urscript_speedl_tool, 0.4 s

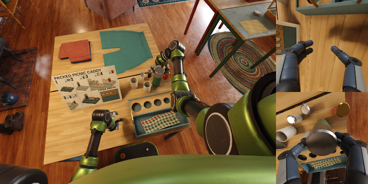R 161 779 580, 0 100 0, 100 0 2, 66, tips 0 -43 145, 12 40 146, -12 40 147. L -152 885 244, 11 87 49, 25 45 -86, 48, tips 0 33 146, 12 -31 147, -12 -32 147. Base. Camera 1743, 0 89 46, 100 0 0

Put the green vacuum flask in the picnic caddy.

speedl(in_tool([0.000, 0.002, -0.112, 0.00, 0.00, 0.00]), a=5) # right
rq_move(151) # right
set_thumb([0.000, 0.003, 0.000]) # right
set_index([0.000, -0.004, 0.000]) # right
set_middle([0.000, -0.003, 0.000]) # right
speedl(in_tool([0.000, 0.000, 0.000, 0.00, 0.00, 0.00]), a=5) # left
rq_move(158) # left
set_thumb([0.000, 0.000, 0.000]) # left
set_index([0.000, 0.000, 0.000]) # left
set_middle([0.000, 0.000, 0.000]) # left
set_base([0.000, 0.000, 0.000])
